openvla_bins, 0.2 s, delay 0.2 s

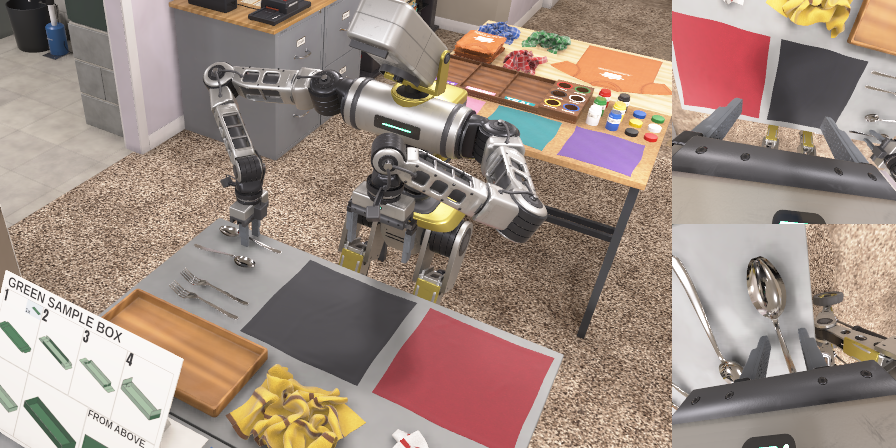R -225 33 1814, -5 80 60, 47 -51 72, 40. L 84 42 1363, -5 80 59, -86 -33 38, 110. Base. Camera 1952, 5 -80 -59

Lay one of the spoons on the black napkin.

128 129 129 128 128 128 93 128 128 128 128 128 128 255 128 128 128
